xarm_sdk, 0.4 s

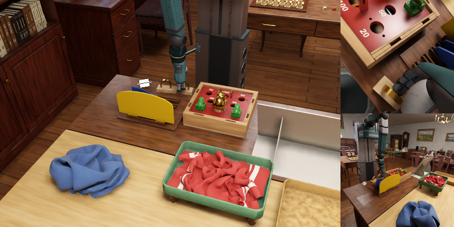R 323 -19 57, -58 -16 -80, 77 22 -61, 45, tips 16 17 124, 21 76 125, 4 77 125. Base. Camera 1563 618 972, -68 -39 -62, -47 88 -5
arm.set_servo_cartesian([322.8, -19.1, 56.8, -142.7, -0.1, 105.6])
arm.set_gripper_position(397)
arm.move_thumb(15.5, 16.7, 124.3)
arm.move_index(21.3, 76.2, 125.1)
arm.move_middle(4.1, 76.9, 125.4)
base.move(0.0, 0.0, 0.0)

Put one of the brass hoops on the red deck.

arm.set_servo_cartesian([319.9, -19.4, 45.7, -143.1, -0.1, 105.4])
arm.set_gripper_position(371)
arm.move_thumb(14.7, 18.4, 124.1)
arm.move_index(21.3, 75.2, 124.9)
arm.move_middle(4.3, 75.9, 125.2)
base.move(-0.1, 0.0, 0.0)
